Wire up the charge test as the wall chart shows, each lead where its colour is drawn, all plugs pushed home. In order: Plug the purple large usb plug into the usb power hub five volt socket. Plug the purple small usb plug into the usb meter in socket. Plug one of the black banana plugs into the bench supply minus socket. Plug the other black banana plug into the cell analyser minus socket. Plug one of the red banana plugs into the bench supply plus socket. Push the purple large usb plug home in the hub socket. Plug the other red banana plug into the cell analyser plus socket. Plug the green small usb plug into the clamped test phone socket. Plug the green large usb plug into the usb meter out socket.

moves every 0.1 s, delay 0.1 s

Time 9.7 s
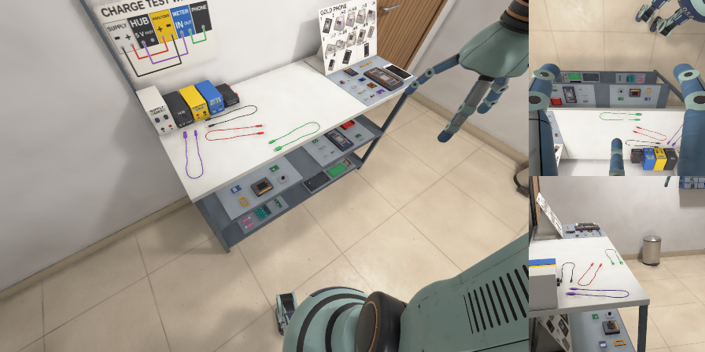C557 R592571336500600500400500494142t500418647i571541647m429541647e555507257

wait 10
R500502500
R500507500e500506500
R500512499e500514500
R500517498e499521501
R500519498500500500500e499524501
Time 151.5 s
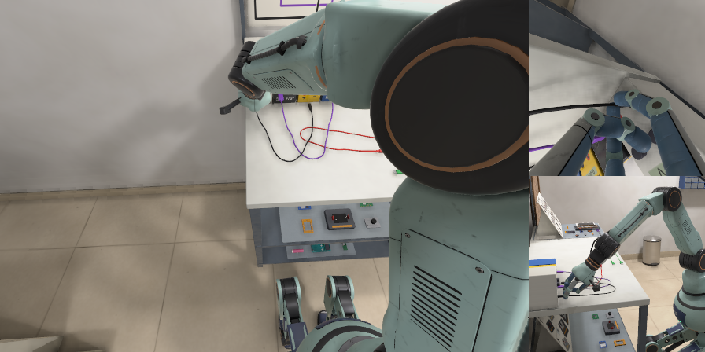C557 R492604386497576565496435576014t500528600i508500644m491500645e534521277

Ri507504501m494503500
Rt500500501i508505501m493504500
Rt500500502i508505501m493504500
Ri506505502m495504501
Ri500503502m500503502
Rt500500498i497501501m503502502
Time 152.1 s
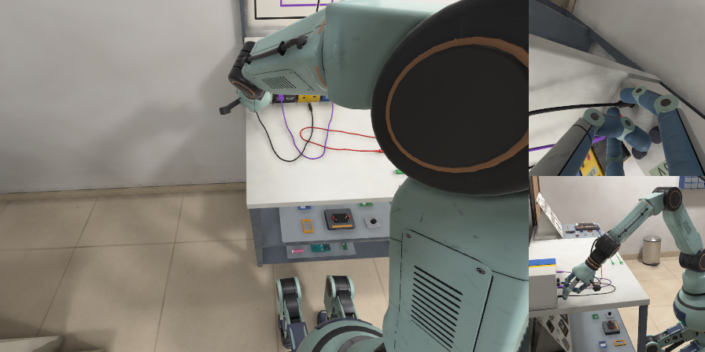C557 R492604386497576565496435576025t500528602i517506646m484504644e534521277

Ri496500500m504501501
Ri497500500m503501501
Ri498500500
hold
Rt500500501i499500500
Rm502500499
Rt500500502
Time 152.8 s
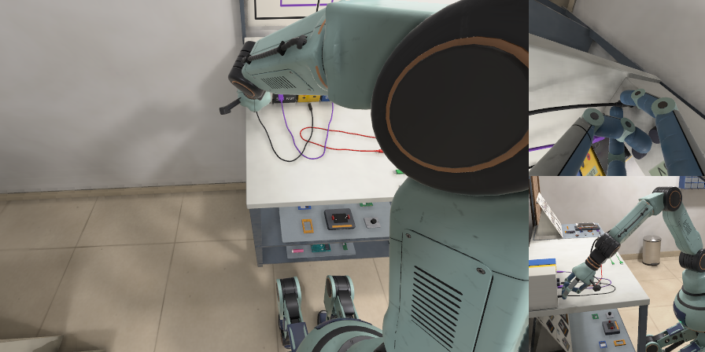C557 R492604386497576565496435576021t500528602i512506647m488507647e534520277

Rm503500498
hold
Rm503500499
R499500501t500500498
Rm503500500
R499500500
Rm502501501
Rt500500501
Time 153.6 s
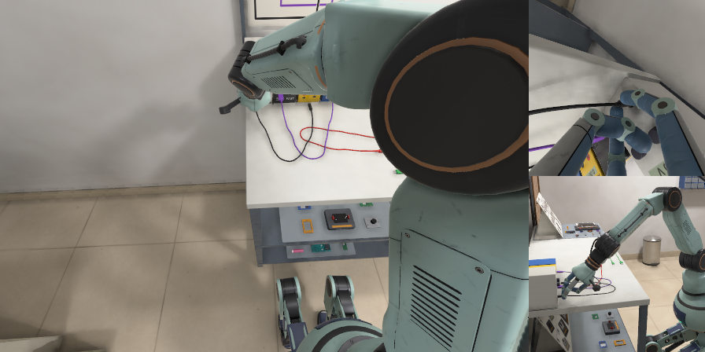C557 R492604386497576565496435576021t500528600i512507647m488506647e533521277

R500497499
R500491497t500500502m503501499
R501484494498500500500m503500497
R502478491494500500500m500499498
R502478490491500499500m498499500
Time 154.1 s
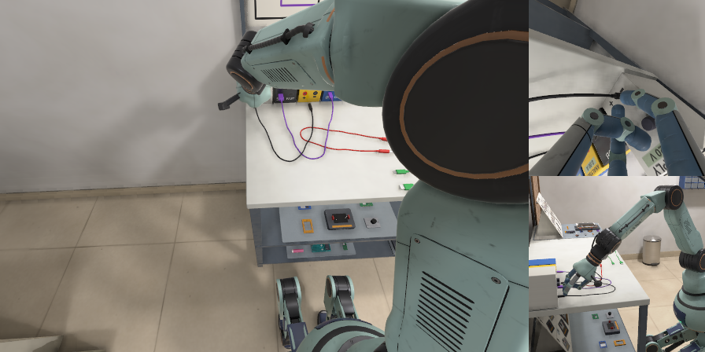C557 R493598384497579562496438579019t500528603i512507647m491507645e535518274

R501482491491500499500t500500498
R500490494493500500500
R500496498
hold
R500500500
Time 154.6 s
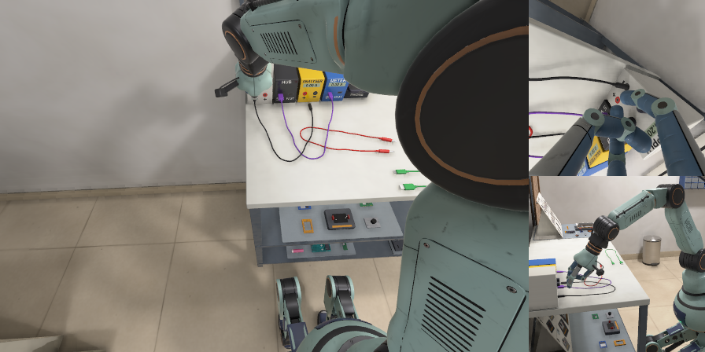C557 R493593381498584554496446584021t500528601i512507647m489506646e536518273

Rt500500501
R503499501499500500500t500476525i498499486m501499486
R509498502498501500500t500455531i506504490m493504490
R519496504497502500500t500459526i507505492m492505492
R531494506495503500500t500475510i505503496m495503496
R541495508493505500500
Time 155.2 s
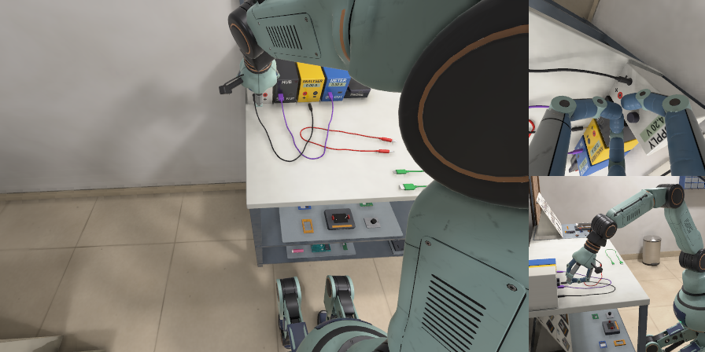C557 R497592381498586552497448586012t500491630i514508636m485508636e537518274

R549498508491506499500
R551506507490506499500
R550516507491505500500
R545522507492505500500
R538522506493505500500
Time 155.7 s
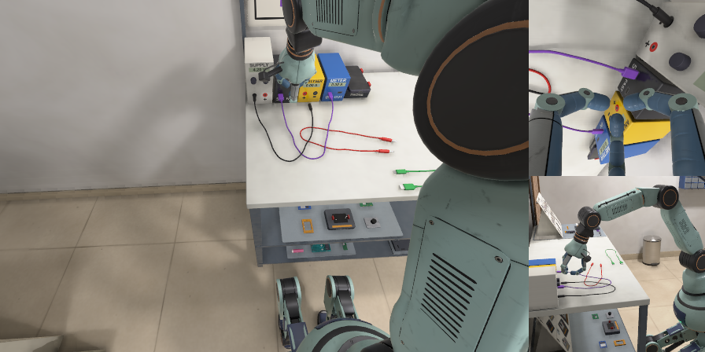C557 R525595385503593536507464593019t500482633i515509633m485509633e543521280

R529519505495504500500
R520514503497502500500
R512508501498501500500
R505503501
hold
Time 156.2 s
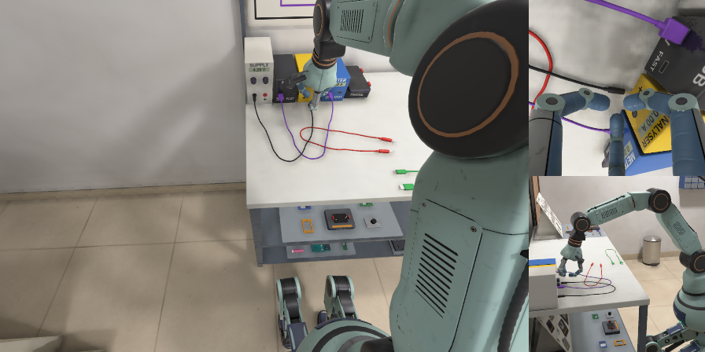C557 R537603386504596529512471595019t500482633i515509633m485509633e545524284

hold
hold
Rt500507507
Rt500512501
Rt500519491
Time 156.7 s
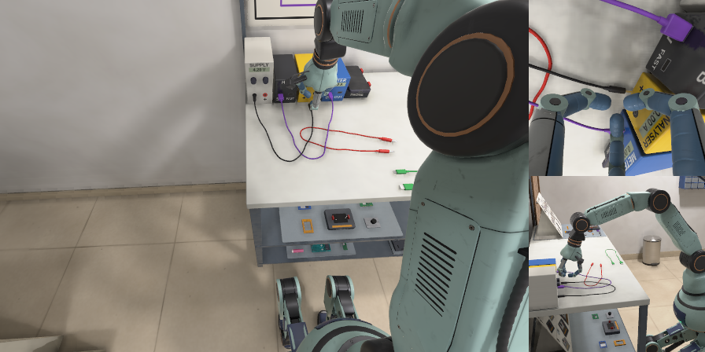C557 R537603387504596529512471595015t500488637i515509633m485509633e545524284

Rt500520488
Rt500519486
Rt500517485
Rt500516484
Rt500514483
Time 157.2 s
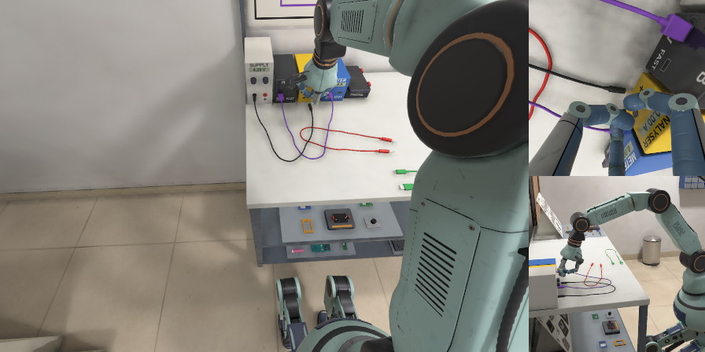C557 R537603387504596529512471595019t500518614i515509633m485509633e545524284

Rt500510487
hold
hold
R500503500500497500500
R500506500500494500500
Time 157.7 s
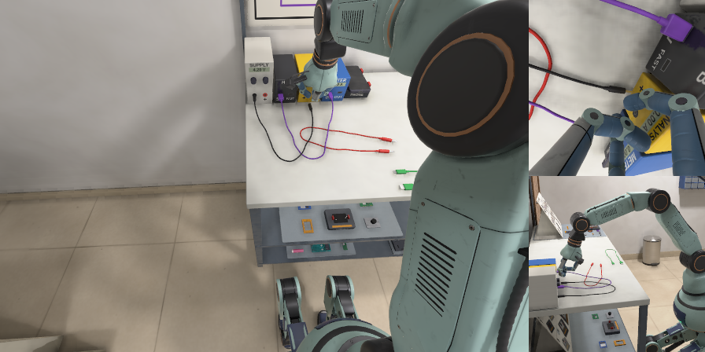C557 R537603387504596529511471595026t500528601i515509633m485509633e545524284

R500511500500490500500t500500501
R500515500500487500500
R500516501500488500500
R500515501500492500500t500500498
R500512500t500500497
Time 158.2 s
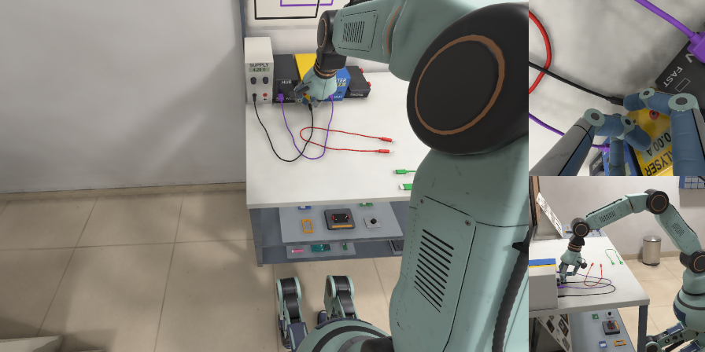C557 R537610387498596529493471595026t500528602i515509633m485509633e546525286

R500509500t500500498
R500504500
hold
Rt500500501
Rt500500502
Ri493496502m507496502
Rt500500502i492495499m508495499
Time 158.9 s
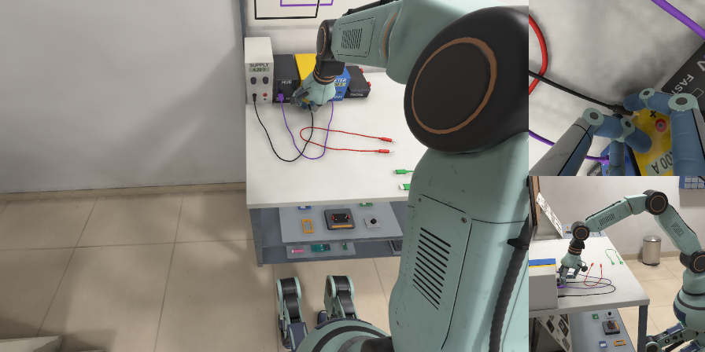C557 R537613387498596529491471595026t500528601i515509633m485509633e546526287

Ri488493491m512493491
Rt500500498i488493490m512493490
Ri487495490m513495490
Ri486498490m514498490
Ri485501489m515501489
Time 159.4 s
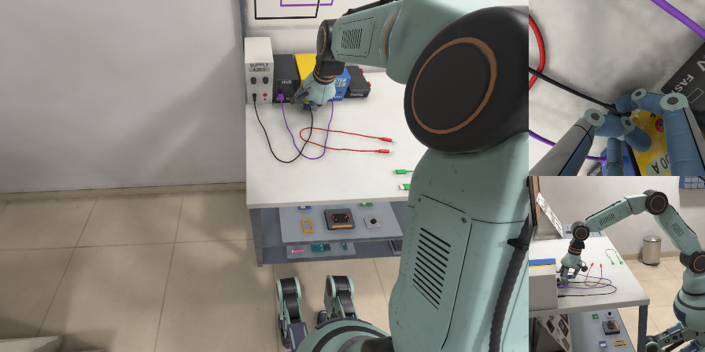C557 R537613387498596529491471595016t500528600i510501631m490501631e546526287

hold
Rt500500501i485501490m515501490
hold
hold
R500496498
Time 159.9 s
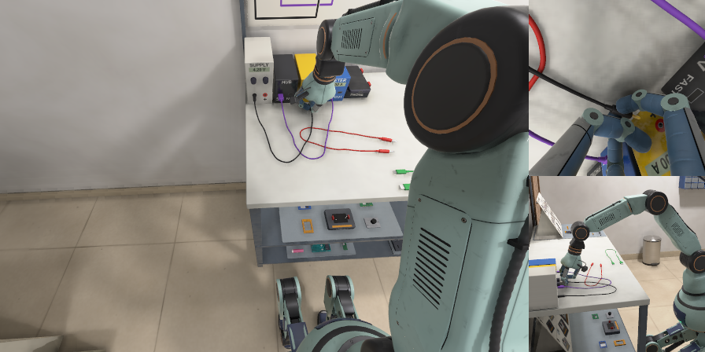C557 R537613387498596529491471595016t500528601i510503630m490503630e546526287

R500491497
R500488496
R500488496
hold
R500498499
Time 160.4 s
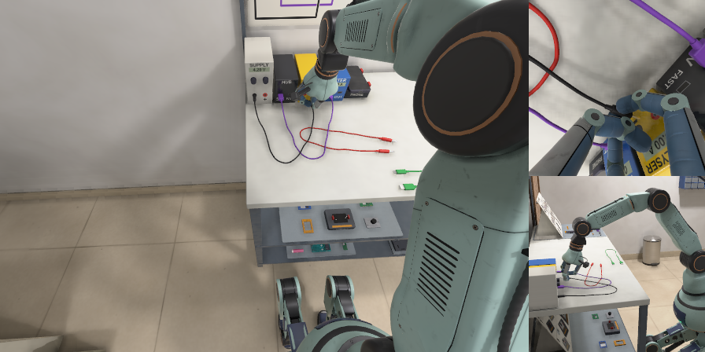C557 R537608385498596529491471595016t500528601i510503630m490503630e547524284

hold
hold
R504500501502500497500
R508499502504500493500
R508499502504500491500
R507499501504500492500
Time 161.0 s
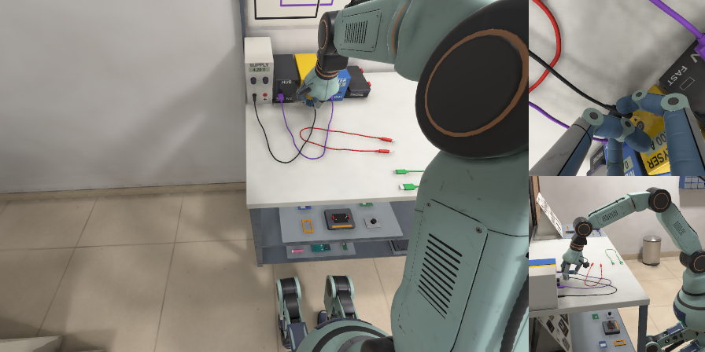C557 R539608386504594532489468594016t500528601i510503630m490503630e546523283

R504499501503500495500
hold
hold
hold
R500501501500503498500
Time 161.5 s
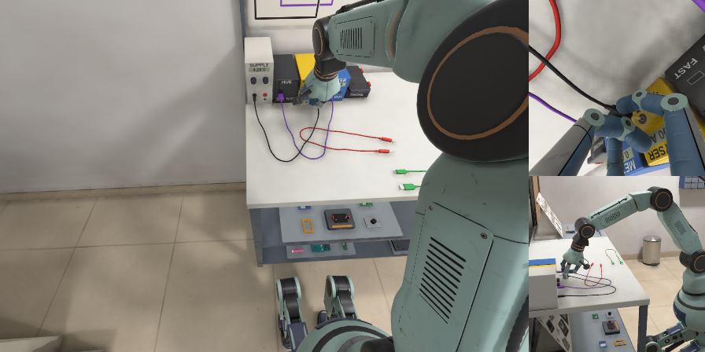C557 R541608386510593535487466593016t500528601i510503630m490503630e546522282

R500502502500505496500
R500502504500505495500
R500501505500504495500
R500501504500503497500
R501501503
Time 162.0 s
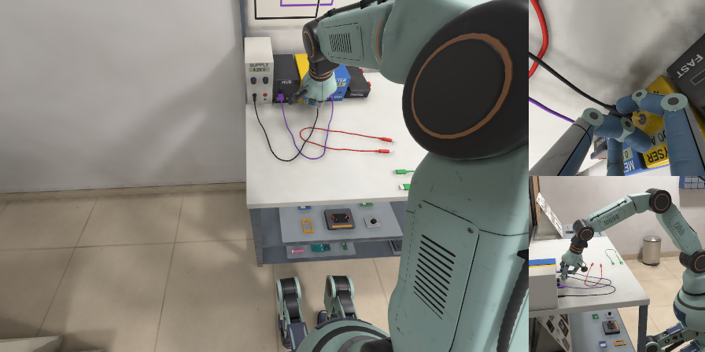C557 R541608388519592534492467594016t500528601i510503630m490503630e543525285

R501500503
R501500503
R500500503
R500500503
hold
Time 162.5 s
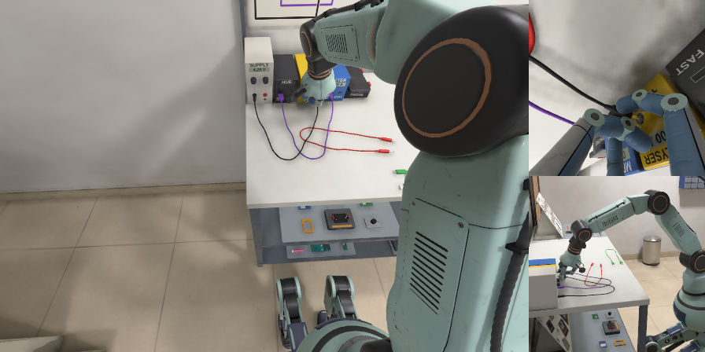C557 R542609389520592534492467594016t500528601i510503630m490503630e543525286

hold
R500499501503499500500
R500497501506499500500
R500496502507499500500
R500496504506499500500
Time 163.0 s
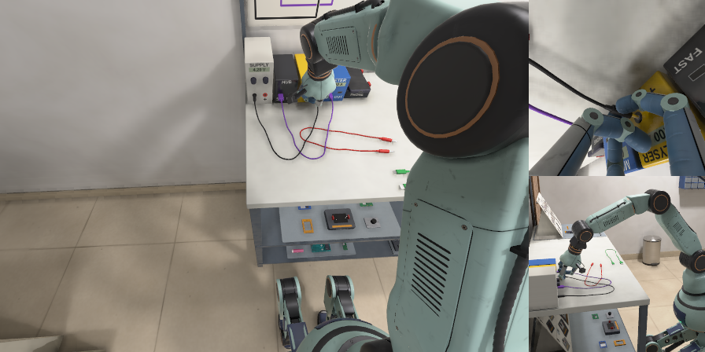C557 R542608390519590539491461592016t500528601i510502630m490503630e544524284

R499498505504499500500
R498498505
hold
hold
hold
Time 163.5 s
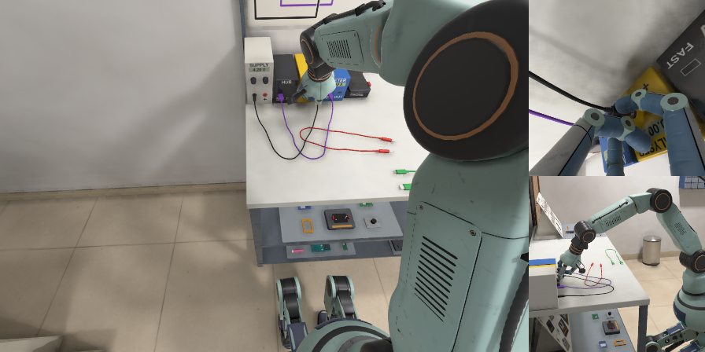C557 R541607392519588544490457590016t500528601i510502630m490502630e544523283

Ri510506503m490506503
Rt500500501i512510508m488510508
Ri511511508m489511508
Rt500500501i503505505m496505505
Ri497502504m501499504
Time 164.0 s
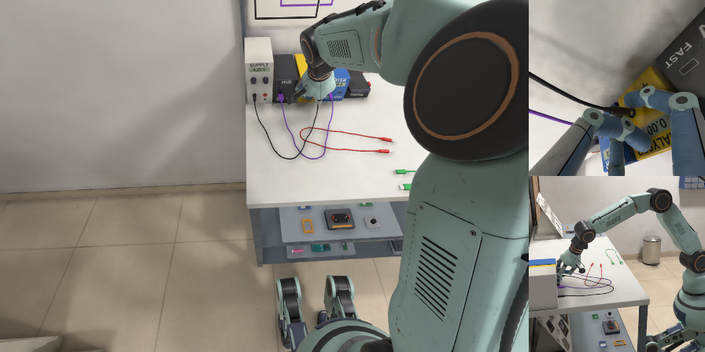C557 R541607392519588544490457590032t500528602i518508636m480512637e544523283

Rt500500498i492500502m506495502
Ri491500501m506495502
Ri491500501m500499503
Ri497501503m496502504
Ri504503505
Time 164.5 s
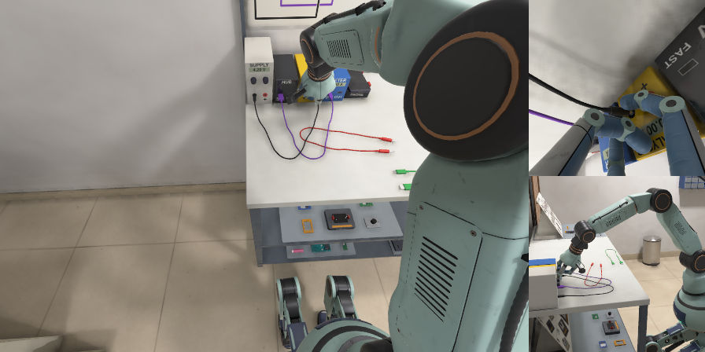C557 R541607392519588544490457590023t500528600i510507639m483508641e544523283

Rt500500501i514505506m498502501
Ri518505506m499501500
Rt500500502i517504504
R500499498503499502500i513505502
R500499495507497503500i508508499
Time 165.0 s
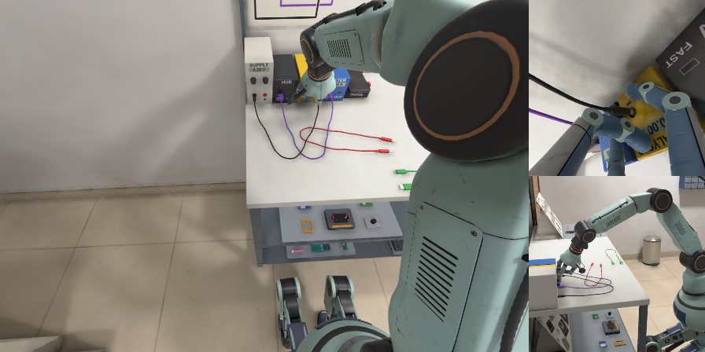C557 R541607391518587546490455589037t500528602i527509645m480510643e544522282

R502498492510497505500i499509498
R502497491510497506500i492501499m501500501
R501497490509497508500i490497501m501500502
R501498491508497510500i493495502m502500502
R502498493506498510500i495496501m501500502
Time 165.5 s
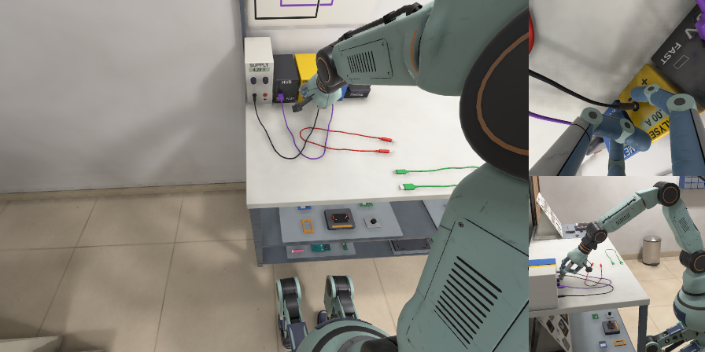C557 R542605387504579561492439579034t500528602i521513645m481511645e548516272

R501498495504499509500i497498501
R500499498m501500501
hold
hold
hold
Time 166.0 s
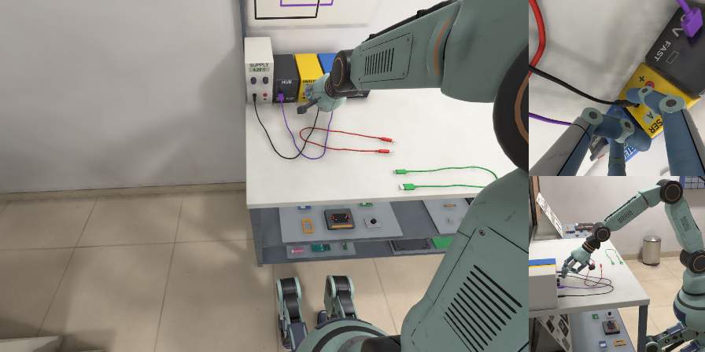C557 R542605386497577564496436577031t500528602i519511646m482511646e549515270

Ri492496500m508495500
Ri486492493m514492493
Ri485491492m515491492
Ri486492491m514492491
Ri486493491m514493490
Ri486494491m515494490
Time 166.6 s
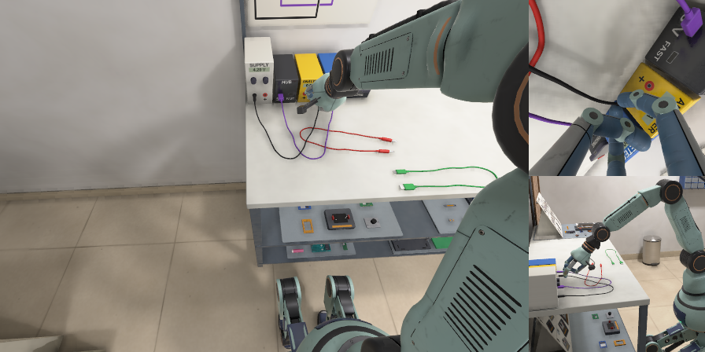C557 R542605386497577564496436577015t500528602i509503642m492503642e549515270

Rt500500498i486496491
Rm514496491
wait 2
R501499500
R500499502
R500499504
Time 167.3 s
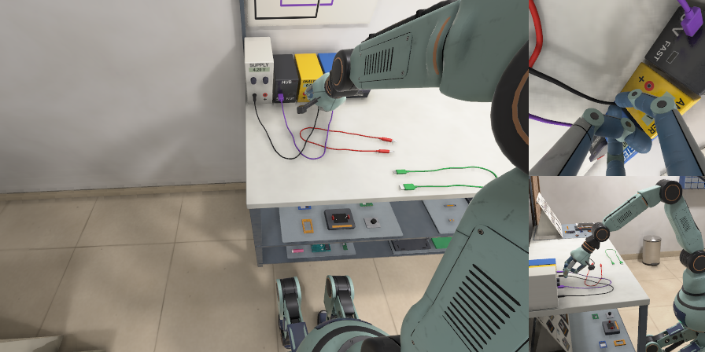C557 R542605387497577564496436577014t500528600i509501642m492501642e549515271

R500499506
R500499507
R500499508
R499499509501500501500t500500499
R499499509
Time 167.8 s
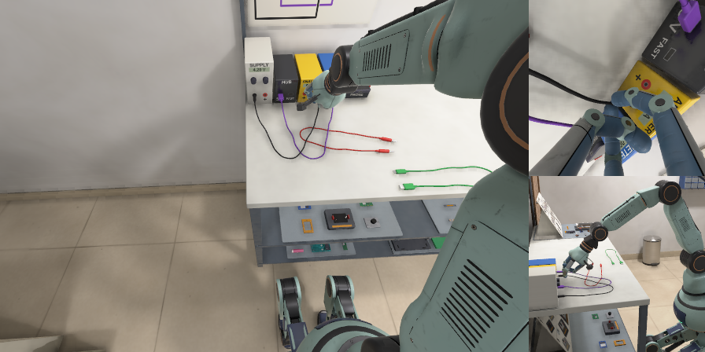C557 R542604389497577564496436577016t500528600i509495639m492495639e549516273

R500499510501500500500
R500499511t500500501
R500499509
Rt500500502
hold
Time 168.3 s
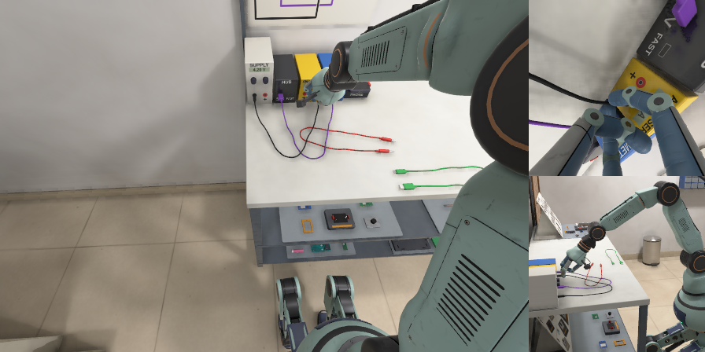C557 R542604391497577564497436577018t500528600i509492638m492492638e548517274

hold
R500502498
R501504492
R501503493
hold
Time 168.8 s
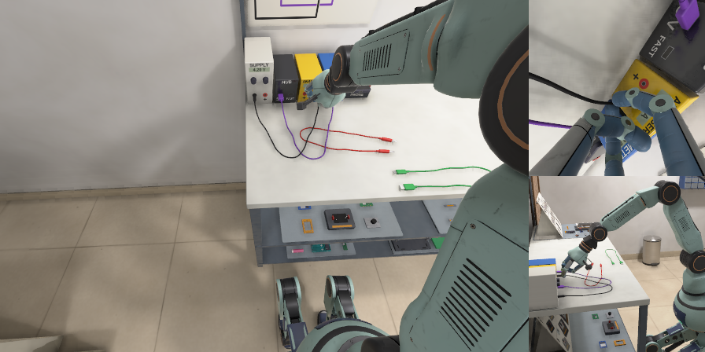C557 R542604389497576564497435576014t500528602i509499641m493499641e549516272

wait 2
Ri509505501m490506503
Ri508504499
R500500499t500500501m490505502
Ri504504503m494504503
Ri497502503m501502503
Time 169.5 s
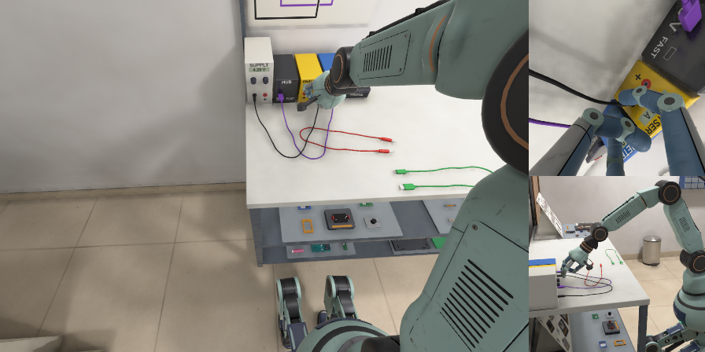C557 R542605389497577564497436576025t500528602i516503640m484505643e549516272

Rt500500498i493501502m505501502
Rt500500497i494500501m505500501
Ri497501503m504500501
Ri497500502
Rt500500501i495500501
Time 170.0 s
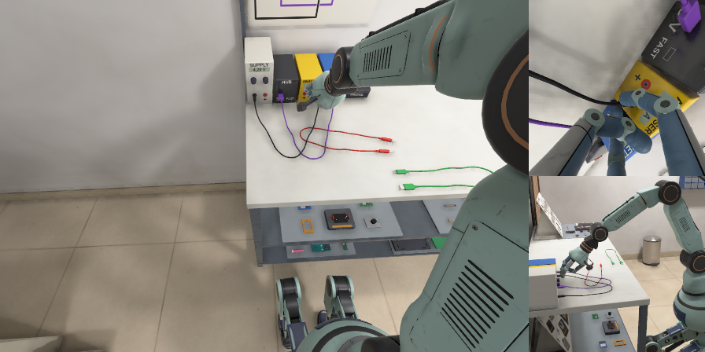C557 R542604389497576564497436576021t500528600i512505644m487507646e549515272

Ri495501502
Rt500500502i496502502
R501500500t500500502i497503501
R500494499i497502498m501499499
R500487497i500503498
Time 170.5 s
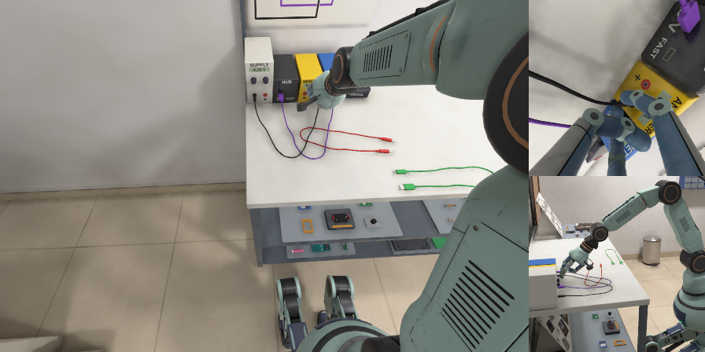C557 R542603388497576564497436576021t500528602i511508648m488507647e549515271

R500480492496500500500t500500498i505503499
R500476488492500499500i503499498
R501480489490500499500i501498499
R501487493492500500500i499498500m500501501
R500495497495500500500i499499501
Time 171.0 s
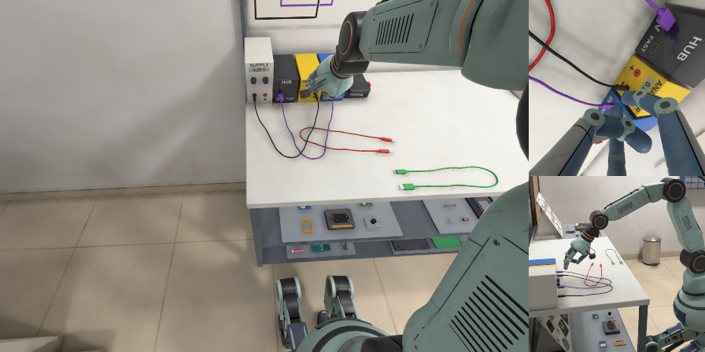C557 R542594383497584555496445583021t500528600i512508646m488506646e549513267

R500498499t500500501
hold
Rt500500502
Rt500489516i494496489m506496489
R502500499500502500500t500463529i504502486m496502486
R504499497499505500500t500460526i506503489
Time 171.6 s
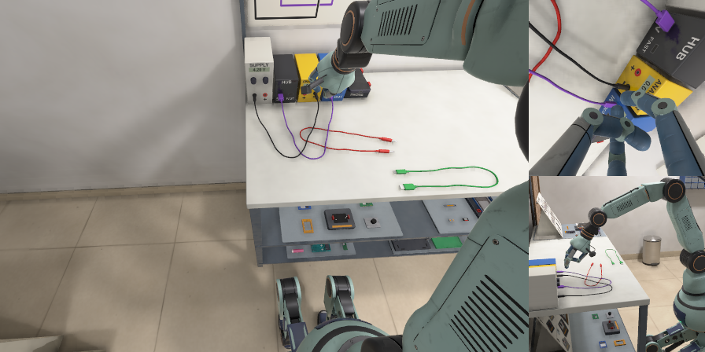C557 R542593383497585553496447584011t500522611i508505641m492505641e549513267

R507498495499509500500i508504495
R510498493498513500500t500483505
R513498492498516500500t500492502
R514497492498518500500
R514496491497518500500
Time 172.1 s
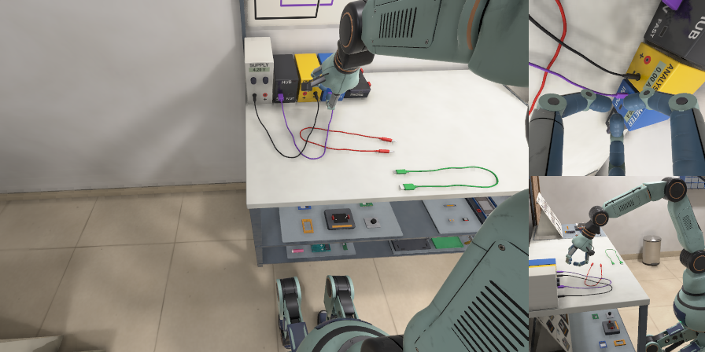C557 R548592379509586550516449585019t500483632i516509633m484509633e549512265

R514496491497518501500
R514497491497518501500
R514497491497518501500
R513498491498518501500
R513498491498519501500
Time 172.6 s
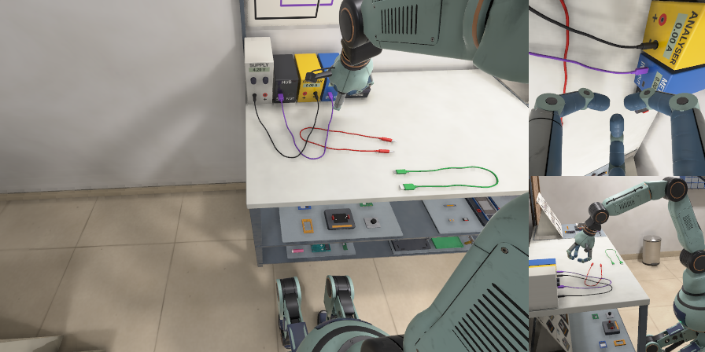C557 R556590374522589540545454577020t500482633i516509633m484509633e549512265

R514499492497519501500
R514501492497518501500
R514503491498518501500
R515503490498518502500
R515504490498518502500
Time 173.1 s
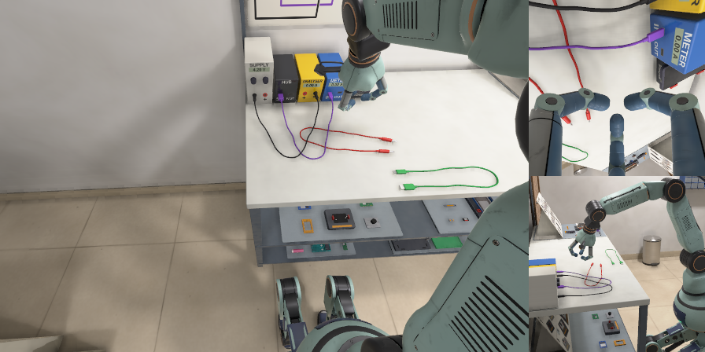C557 R563591369531591528568458560020t500482633i516509633m484509633e549513267

R515506491498519502500
R514507491499518502500
R515507491499518502500
R515508491499518502500
R516510492499519502500
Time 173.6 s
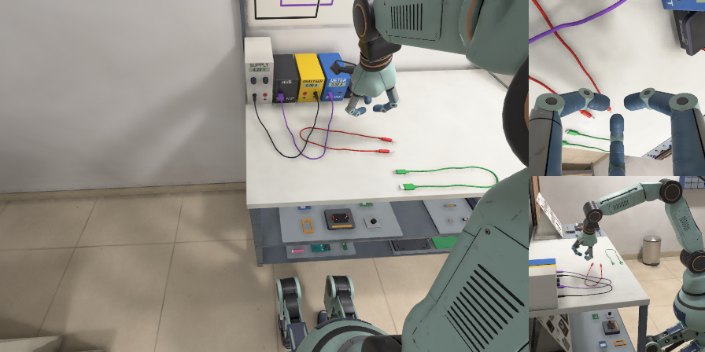C557 R572594363535593513588463531020t500482633i516509633m484509633e550515271

R516510492499519503500
R515510492499518503500
R515510492499518502500
R515509492500518502500
R514508493500516502500
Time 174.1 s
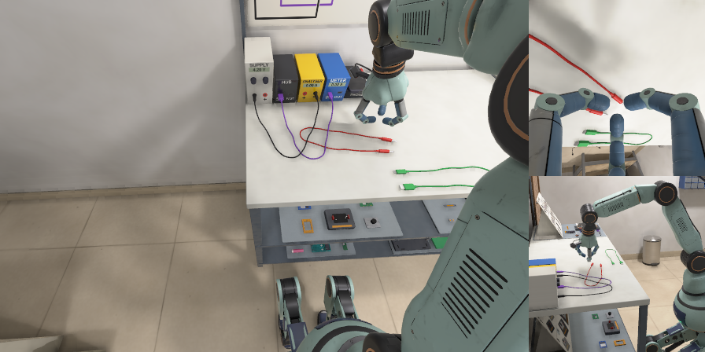C557 R580600358532595500595468499020t500482633i516509633m484509633e553517275

R512508493500514502500
R509506495500511502500
R506503497500506501500
R503502499500503500500
hold
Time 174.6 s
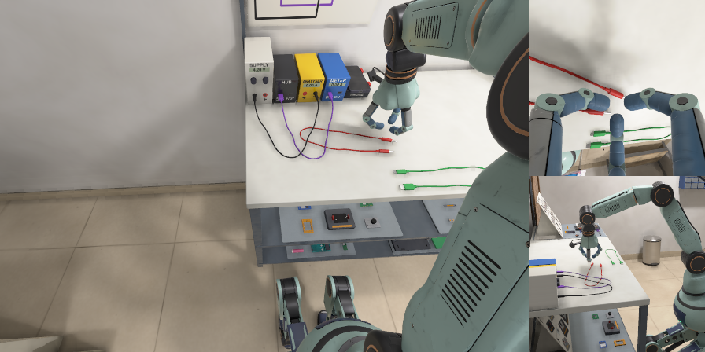C557 R585603355529596494593471480020t500482633i516509633m484509633e554518276

hold
hold
Rt500507507
Rt500512502
Rt500519492
Rt500520488
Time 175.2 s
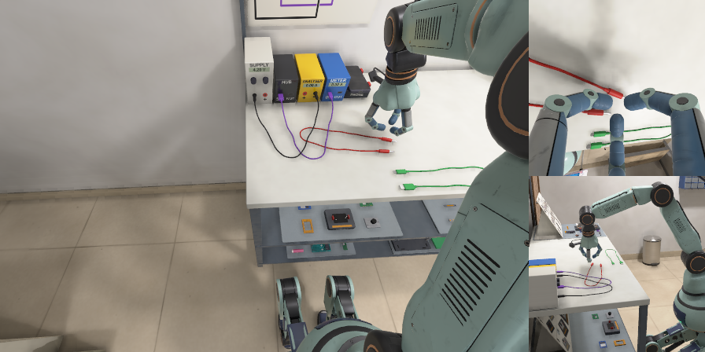C557 R585603355529596494593470479014t500491636i516509633m484509633e554518277

Rt500519487
Rt500517485
Rt500516484
Rt500514483
Rt500510486
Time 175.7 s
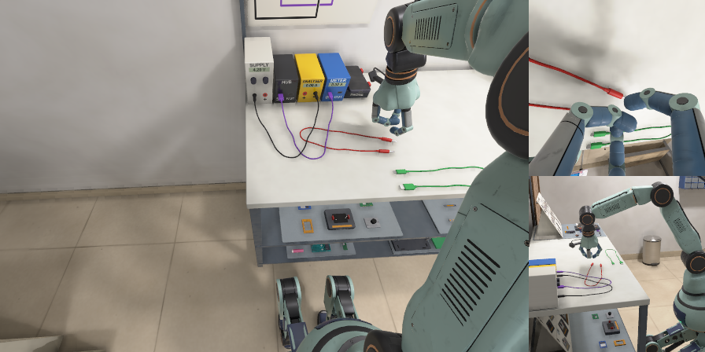C557 R585603355529596494593470479022t500520613i516509633m484509633e554518277

hold
hold
R501506498500502500500
R501514496500504500500
R501519497500504500500t500501501
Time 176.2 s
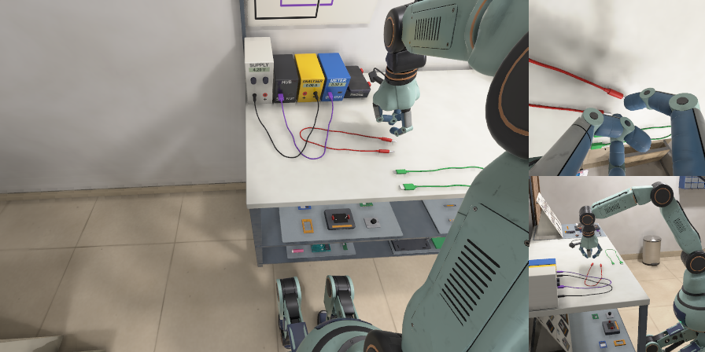C557 R585604355529596493593470478027t500528601i516509633m484509633e555518277

R501521497500504500500
R501517498
R500511499
R500505500t500499499
Rt500499498
